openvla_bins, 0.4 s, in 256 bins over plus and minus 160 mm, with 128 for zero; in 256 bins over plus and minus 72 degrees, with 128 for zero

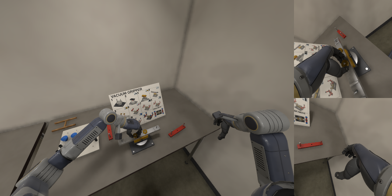R 365 164 503, 0 79 61, 33 -58 75, 72, tips 15 3 124, 21 91 125, 4 90 125, -13 91 121, -28 91 109. L -77 234 623, 0 79 62, -93 22 -29, 19, tips 19 -30 124, 23 -66 126, 5 -62 125, -10 -40 59, -21 -40 54. Base. Camera 678, 0 -79 -61

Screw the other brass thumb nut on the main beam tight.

128 128 128 128 128 128 191 128 128 128 128 128 128 128 128 128 128 128 128 128 128 128 128 128 128 128 176 165 5 124 135 133 128 126 129 128 124 131 128 127 127 128 127 127 128 128 128
